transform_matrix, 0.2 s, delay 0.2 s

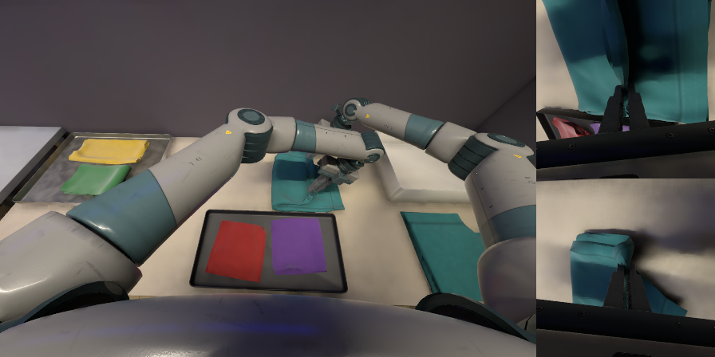R 681 -164 49, 0 42 -91, -4 -90 -42, 6. L 509 -156 48, 0 42 -91, -4 -91 -42, 9. Base. Camera 128 -1 675, 56 2 -83, 3 -100 0
right matrix: 0.999 -0.043 0.003 0.681 -0.040 -0.905 0.424 -0.164 -0.016 -0.424 -0.905 0.049; gripper: 0.006
left matrix: 0.999 -0.045 0.004 0.509 -0.043 -0.905 0.423 -0.156 -0.015 -0.423 -0.906 0.048; gripper: 0.009
base: 0.000 0.000 0.000

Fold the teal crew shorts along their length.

right matrix: 0.997 -0.077 0.004 0.678 -0.071 -0.902 0.425 -0.173 -0.029 -0.424 -0.905 0.038; gripper: 0.004
left matrix: 0.997 -0.079 0.007 0.506 -0.075 -0.903 0.424 -0.159 -0.027 -0.423 -0.906 0.039; gripper: 0.005
